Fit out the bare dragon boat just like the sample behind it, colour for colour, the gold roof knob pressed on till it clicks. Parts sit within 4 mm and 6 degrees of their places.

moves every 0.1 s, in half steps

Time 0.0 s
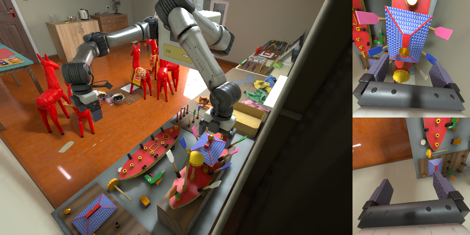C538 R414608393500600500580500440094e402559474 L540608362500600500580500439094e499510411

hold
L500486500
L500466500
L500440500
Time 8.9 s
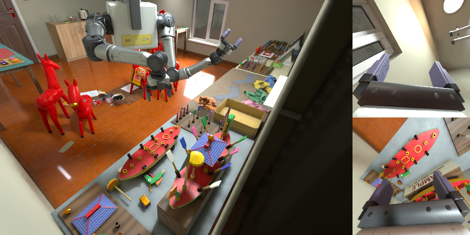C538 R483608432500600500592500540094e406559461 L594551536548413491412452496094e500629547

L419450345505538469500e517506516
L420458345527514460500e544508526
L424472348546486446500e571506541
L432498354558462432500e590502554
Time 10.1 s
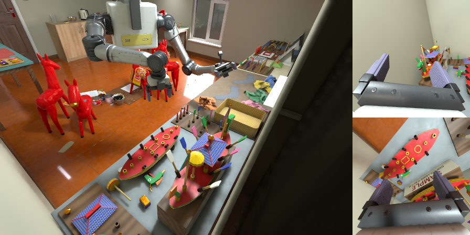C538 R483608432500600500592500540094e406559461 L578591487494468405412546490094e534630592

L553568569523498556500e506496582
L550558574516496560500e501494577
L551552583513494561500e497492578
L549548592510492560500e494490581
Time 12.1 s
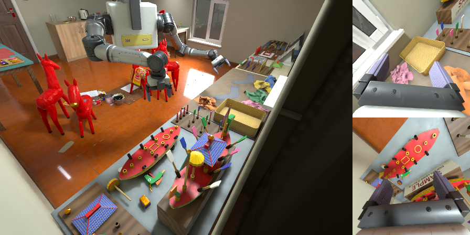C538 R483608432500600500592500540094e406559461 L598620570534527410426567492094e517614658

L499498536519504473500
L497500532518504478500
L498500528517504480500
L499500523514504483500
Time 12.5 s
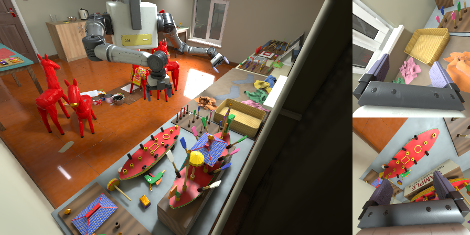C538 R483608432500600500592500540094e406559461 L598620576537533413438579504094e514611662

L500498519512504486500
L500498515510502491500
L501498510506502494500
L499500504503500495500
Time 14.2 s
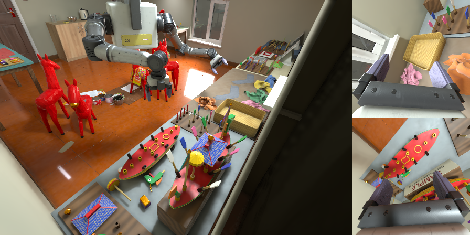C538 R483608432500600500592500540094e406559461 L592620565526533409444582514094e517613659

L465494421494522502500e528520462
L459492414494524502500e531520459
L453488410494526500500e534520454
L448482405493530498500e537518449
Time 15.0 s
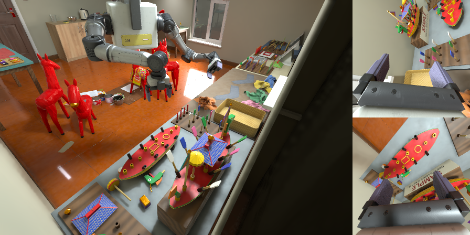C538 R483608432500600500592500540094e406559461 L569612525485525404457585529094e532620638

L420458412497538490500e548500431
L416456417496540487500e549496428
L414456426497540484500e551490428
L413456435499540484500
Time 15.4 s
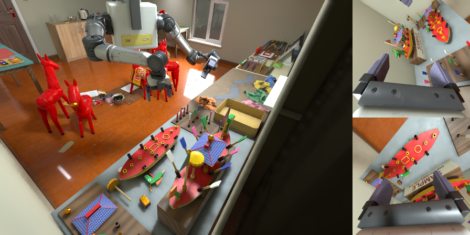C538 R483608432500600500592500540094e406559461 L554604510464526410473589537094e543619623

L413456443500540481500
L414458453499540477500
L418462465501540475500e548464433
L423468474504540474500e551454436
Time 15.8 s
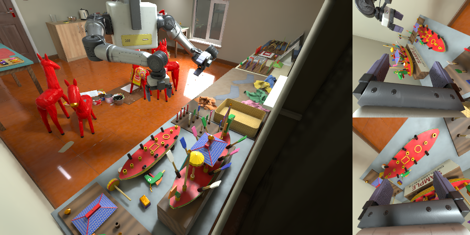C538 R483608432500600500592500540094e406559461 L534594499443535426503591542094e553614608

L431470481506538471500e550448438
L438474490506534471500e544446445
L445480498505532469500e541444450
L455486503507530469500e538440455
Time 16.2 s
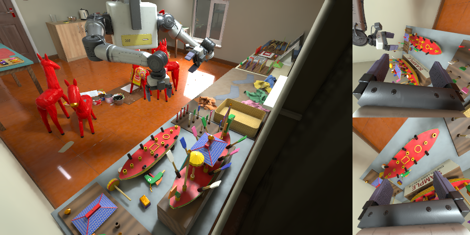C538 R483608432500600500592500540094e406559461 L521590497436552443533585541094e563602596

L467490508508528466500e536436460
L477492513510526465500e534432467
L487498519510524465500e532432473
L494498523511522467500e530432480
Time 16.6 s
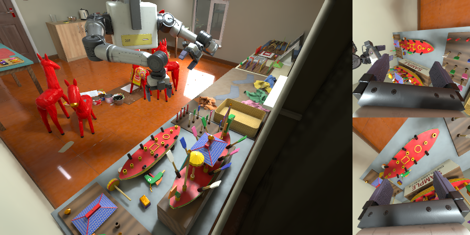C538 R483608432500600500592500540094e406559461 L517589500443571459560570538094e570588589

L503498524511518469500e525432486
L510498526511514469500e520434492
L517500528513512469500e517438495
L522500531513512469500e517438501
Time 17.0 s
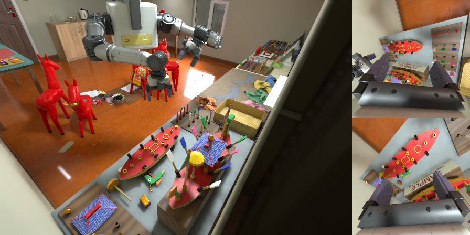C538 R483608432500600500592500540094e406559461 L519589505458586472578550537094e575575587

L528500531512510471500e515438508
L531498532513506473500e512446511
L533498532513504475500e510452514
L533496532512504477500e506456513
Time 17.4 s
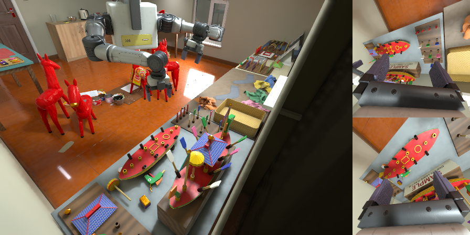C538 R483608432500600500592500540094e406559461 L526588512474595482588531537094e578563589

L533496532512504479500e505458515
L530496530511502482500e506460519
L530496530510500484500e501466516
L530494530510500484500e501472516
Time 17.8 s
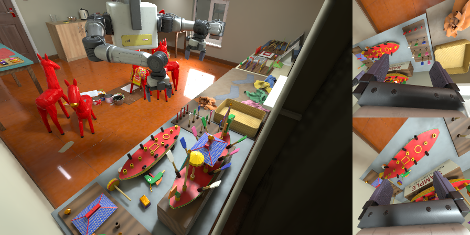C538 R483608432500600500592500540094e406560461 L531588518485598489591518537094e579555593

L527494527509500487500e501472516
L525498526509498489500e501480516
Re500500500 L520494525507498489500e500480515
L519494519507500489500e500482513
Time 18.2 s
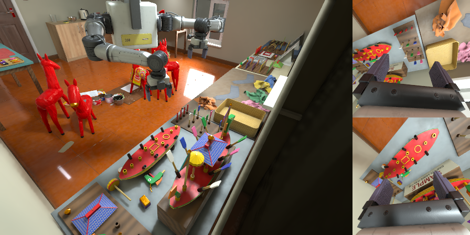C538 R483607432500600500592500540094e406559461 L537586524494600495592507539094e579549597

L516498518506500492500e500488513
L514498517505498494500e500492515
L510498514503498497500e500494513
L507498510503500497500e500494508
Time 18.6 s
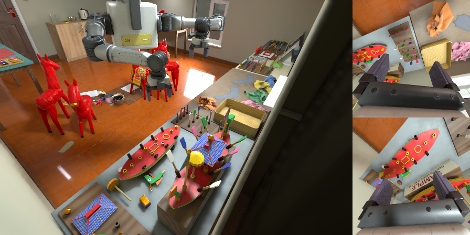C538 R483608432500600500592500540094e406559461 L540586528499600499592502540094e579548600

L506498506503500497500e498492501
hold
hold
L500498500
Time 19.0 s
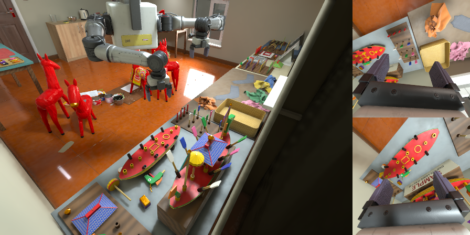C538 R483608432500600500592500540094e406560461 L540586528500600500592500540094e579547600

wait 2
B501500499
B503501492
B506504481
B510507468
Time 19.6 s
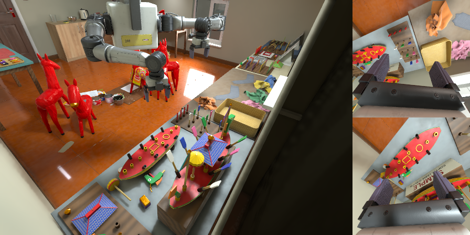C538 R480608430500600500593500537094e404560461 L540586525500600500593500537094e580547596

B515509456
B518511445
B520514436
B522517429
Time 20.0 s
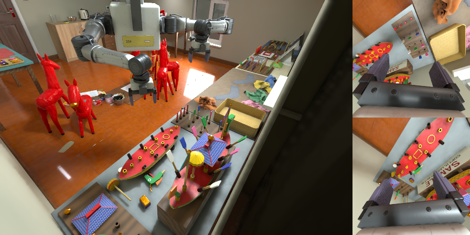C538 R463608418500600500597500523094e393560461 L537586503500600500597500523094e587547567

B522519424
B522521422
B521522422
B519523424
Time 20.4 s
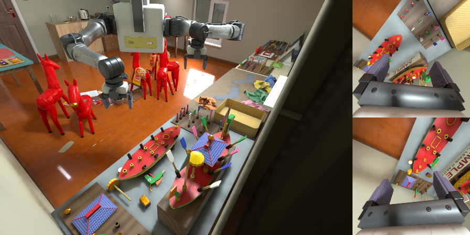C538 R436608409500600500600500500094e378560466 L528586474500600500600500500094e591547525

B516523429
B514521435
B511518444
B508515454
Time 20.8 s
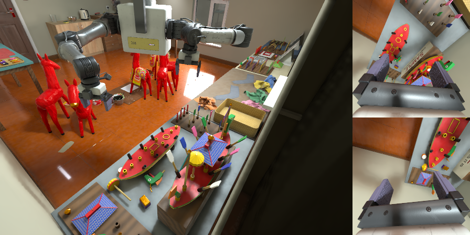C538 R414608407500600500598500480094e368560475 L516586453500600500598500481094e589547491

B505512465
B503508478
B502503491
hold
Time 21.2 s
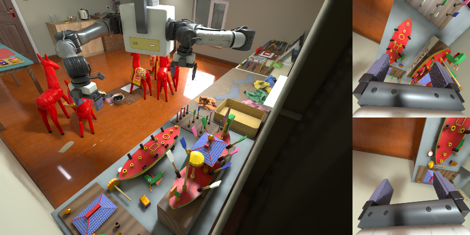C538 R406608408500600500596500473094e365560479 L512586447500600500596500473094e586547479

hold
hold
hold
hold
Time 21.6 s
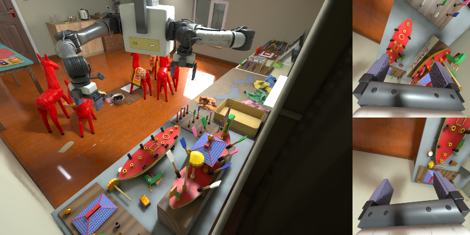C538 R406608408500600500596500474094e365560479 L512586447500600500596500474094e586547479

hold
hold
R500502500 L500502500
R500512500e500512500 L500512500e500512500
R500526500e500526500 L500526500e500526500
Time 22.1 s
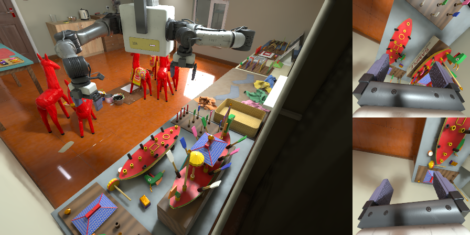C538 R406609408500600500596500474094e365560479 L512587447500600500596500474094e586547479

R500538500e500538500 L500538500e500538500
R500546500e500546500 L500546500e500546500
R500556500e500552500 L500554500e500550500
R500558500e500552500 L501556502e500550500
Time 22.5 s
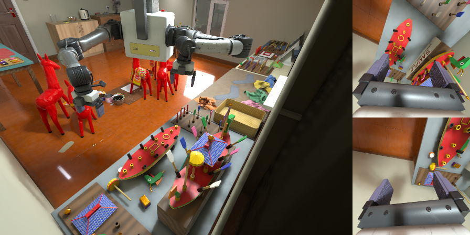C538 R406619408500600500596500474094e365570479 L512597447500600500596500474094e586557479

R500550500e500548500 L500550500e500548500
R500544500e500546500 L500546500e500546500
R500540500e500542500 L500542500e500542500
R500538500e500538500 L500538500e500538500
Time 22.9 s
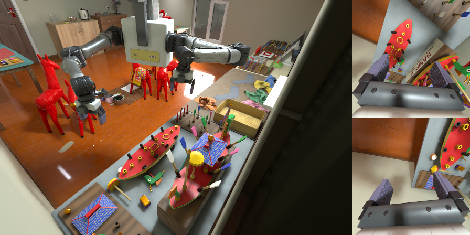C538 R406629408500600500596500474094e365580479 L512607447500600500596500474094e587566479

R500538500e500538500 L500538500e500538500
R500538500e500538500 L500538500e500538500
R500536500e500536500 L500536500e500536500
R500534500e500534500 L500534500e500534500
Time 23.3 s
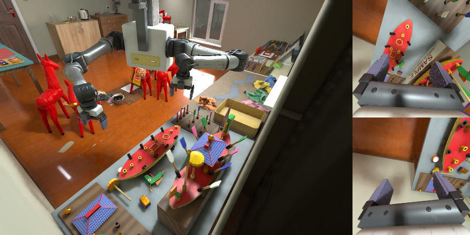C538 R406637408500600500596500474094e365588479 L512615447500600500596500474094e587574479

R500534500e500534500 L500534500e500534500
R500534500e500534500 L500532500e500534500
R500534500e500534500 L500534500e500534500
R500530500e500532500 L500532500e500534500
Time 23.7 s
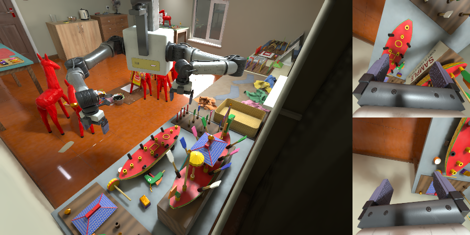C538 R406644408500600500596500474094e365595479 L512622447500600500596500474094e587582479

R500522500e498528501 L500522500e499530498
Re498516501 Le499518498
hold
hold
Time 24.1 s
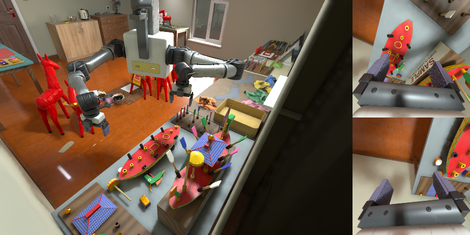C538 R406647408500600500596500474094e365599479 L512625447500600500596500474094e586586479

hold
hold
L492502481500502500461
L486502460500504500500
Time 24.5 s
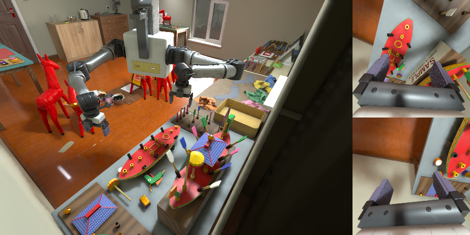C538 R407647408500600500596500474094e365599479 L511625444500600500596500473094e586586478

L477500440500506500500
L473500427498506501500
L467500414498508501500
L464500404498510501500e444492446
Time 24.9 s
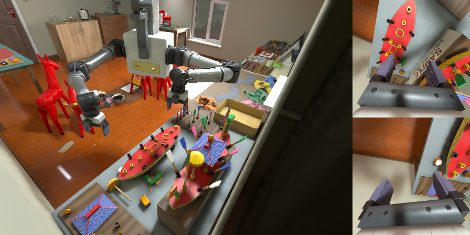C538 R406647408500600500596500474094e365599479 L505625428500600500595500467068e578586469

L462500399498510501500e440490447
L464500398498510501500e436496449
L463500401498510501500e435496453
L463502401496510501500
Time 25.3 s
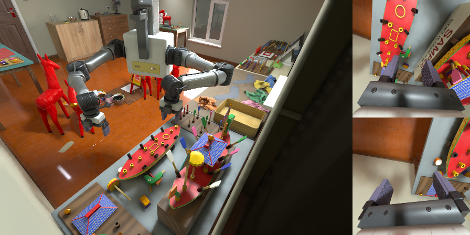C538 R406647408500600500596500474094e365599479 L497625407499600500592501461055e564584458

L463506401496508501500
L464516404498508501500
L469540413498510501500
L474566429498510501500
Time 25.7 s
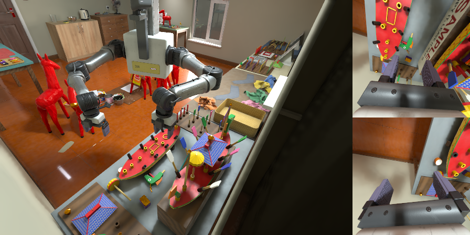C538 R406647408500600500596500474094e365599479 L490631387498600499589501454055e548586449

L483586453496510501500
L489598472496510501500e472542490
L495606485498510501500e479540494
L496608489498510501500
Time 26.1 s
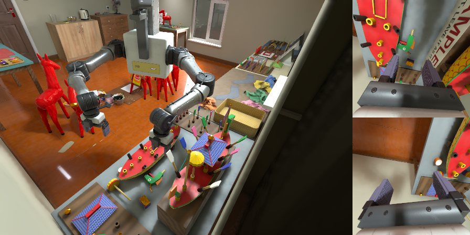C538 R406647408500600500596500474094e365599479 L488651382498600499585501448055e540595446

L499608490498510501500
L498606492498508501500
L498606492498508501500
L495604491498510501500
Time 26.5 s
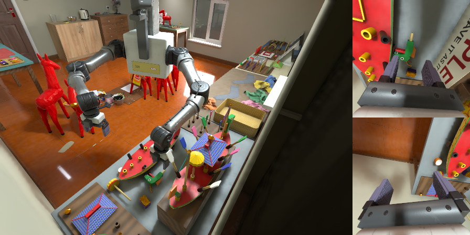C538 R406647408500600500596500474094e365599479 L488674380497600498582501442055e535607446

L495596491498510501500
L498584492498508501500
L499558496e473528502
L499534498498502501500e485512500
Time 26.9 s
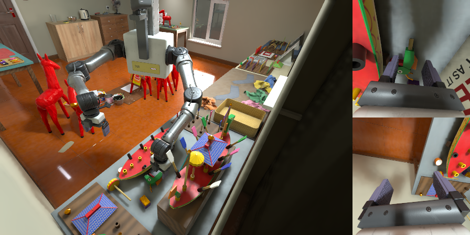C538 R406647408500600500596500474094e365599479 L487689379497600497579501438055e528616446

L501522497498502501500
L499520498
L498516501500502500500
L498508501
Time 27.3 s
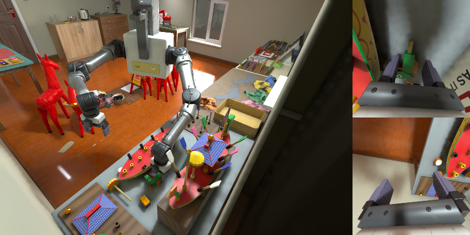C538 R406647408500600500596500474094e365599479 L487693378496600497578501437055e526618447

L501504497
L501502497
hold
hold
L503514501499500498500
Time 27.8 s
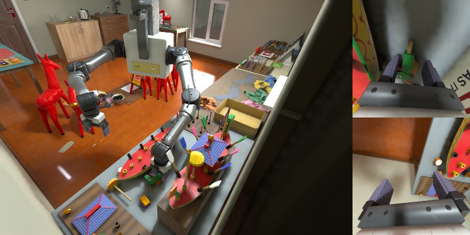C538 R406647408500600500596500474094e365599479 L487694378496600497578501437055e525619447

L504528501497500497500
L503528501
L500516500
hold
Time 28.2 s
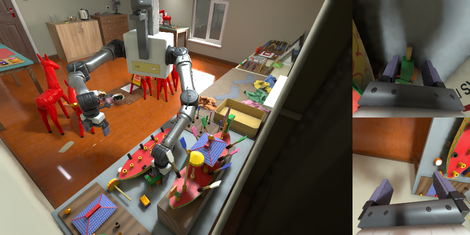C538 R406647408500600500596500474094e365599479 L488698378498600496578499437055e523621447

hold
L502500499
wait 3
R500500500500500500460 L500500500500500500460
R500500500500500500460 L500500500500500500460
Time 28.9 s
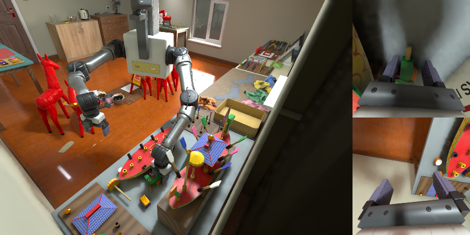C538 R406647408500600500596500474094e365599479 L488699378498600496578499437055e523621447

R500500500500500500460 L500500500500500500460
R500500500500500500460 L500500500500500500460
R500500500500500500461 L500500500500500500460
L500500500500500500490
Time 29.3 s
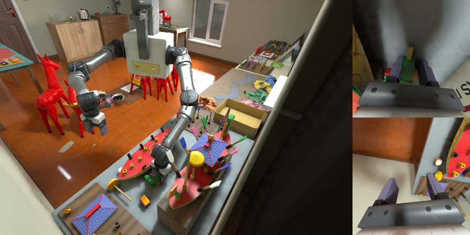C538 R406647408500600500596500474061e365599479 L488699378498600496578499437038e523621447

L500500500500500500490
L500500500500500500490
hold
hold
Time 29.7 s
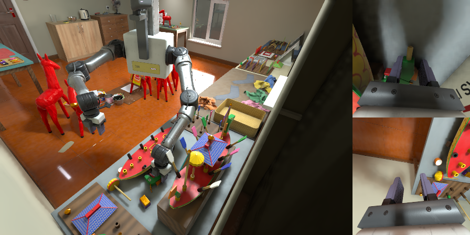C538 R406647408500600500596500474040e365599479 L488699378498600496578499437038e523621447

L499494498
L498484492
L498472486
L498462480
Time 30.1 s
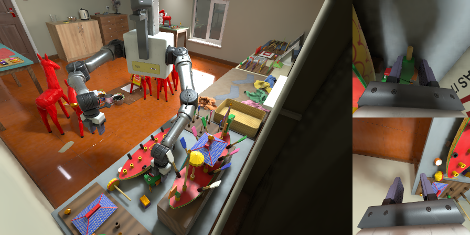C538 R406647408500600500596500474040e365599479 L487696377498600496578499437038e523620447

L497446476
L497430476
L497412482
L500402492e526442488
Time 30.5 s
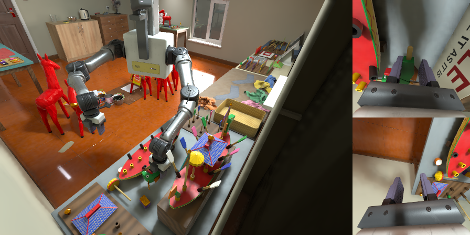C538 R406647408500600500596500474040e365599479 L487678372498600495578499437038e523613445

L501394497
L500390500
L492392507501502502500
L483396518501504504500
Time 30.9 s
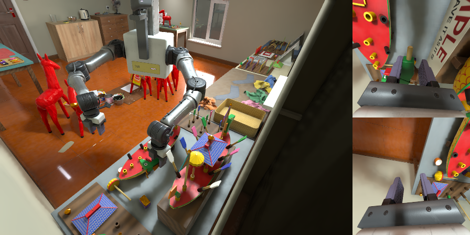C538 R406647408500600500596500474040e365599479 L486655373497600495577499437038e530601444

L467412535499510511500e537460503
L446436555498518520500e545472509
L432462571495522525500e548490512
L422484579496524526500e540506513
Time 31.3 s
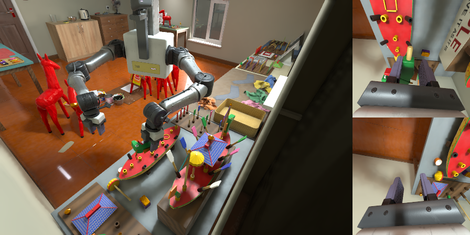C538 R406647408500600500596500474040e365599479 L476643383485599493570506429038e538594445

L419496582496526528500
L419500582494528529500
R497494509499500498500 L419500584494526529500
R493490525498500494500 L419502584494526529500
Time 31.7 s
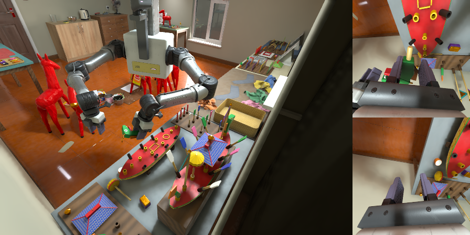C538 R406646409501600500596499474040e364599479 L459642400465594494553514416038e543599447

R487482546497500490500 L419500584494526529500e503520503
R484472562496500487500 L419500584494526529500
R481466575497500482500 L419500584496526526500
R480462586495500478500 L419500584496526526500
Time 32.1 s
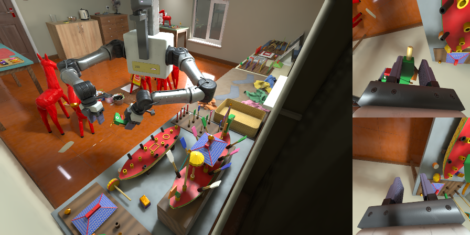C538 R403640423512599496596488474040e349599487 L440642419445583499530519407038e543603448

R478460593495500476500 L420498586494526529500
R477458593495500476500 L422498585494524529500
R478458593495500478500 L422498585494524527500e468530497
R478458593495500478500 L423498582494526527500e463528497
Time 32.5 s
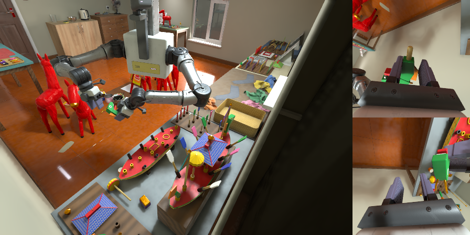C538 R398631442527596492592472475040e330600502 L423641437429571507509518402038e537611447

R478458593495500476500 L423496582494526527500
R477460595495500476500 L424496584494526527500
R479460588495498478500e445492586 L429496581495524525500
R482464577497498482500 L438498570496520522500
